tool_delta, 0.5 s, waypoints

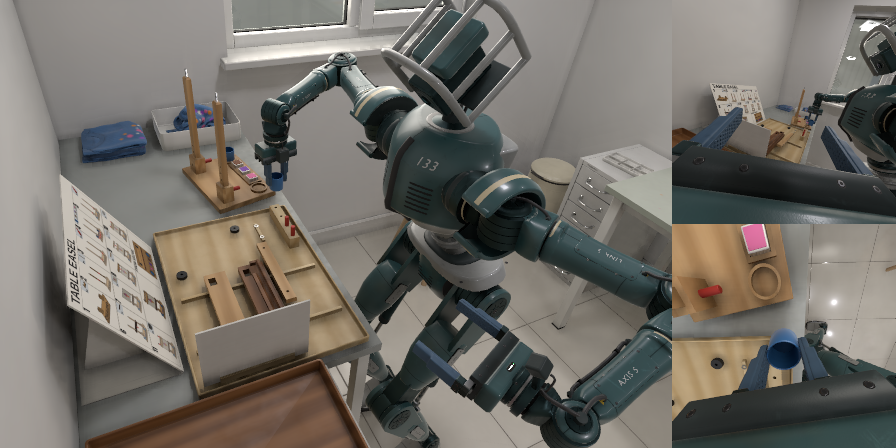R -127 776 1208, 0 100 0, 80 0 60, 39. L 201 574 497, -73 -14 67, 68 0 74, 110. Base. Camera 876, 4 61 79, 100 -6 0

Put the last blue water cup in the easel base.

R581492519500500500495 L500500500 B500500500
